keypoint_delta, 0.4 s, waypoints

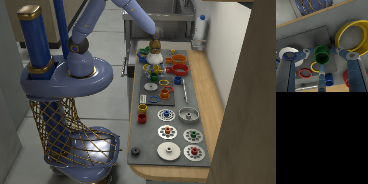R 93 831 1263, 0 100 0, 75 0 66, 52, tips 0 -34 146, 29 17 146, -30 17 147. Base. Camera 1742, 0 60 80, 100 0 0

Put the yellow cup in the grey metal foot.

R495461477497501497503501503t500500500i500500500m500500500 B500500500
